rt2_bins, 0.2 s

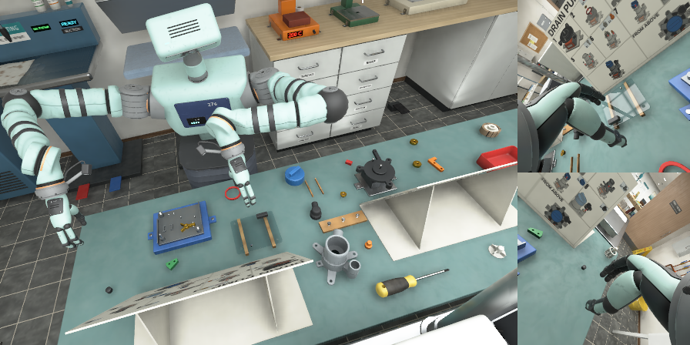R 559 -316 138, 0 0 -100, 99 13 0, 48, tips 13 9 104, 18 69 105, 4 70 105. L 476 110 115, 0 -1 -100, -92 -39 0, 71, tips 13 2 105, 18 -81 105, 4 -82 105. Base. Camera 973 164 738, -67 0 -74, 9 99 -8

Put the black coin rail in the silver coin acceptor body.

0 128 128 128 128 128 128 104 128 128 128 128 128 128 128 128 128 122 162 130 128 127 140 48 128 126 129 128 131 128 128 130 128 128 128 128
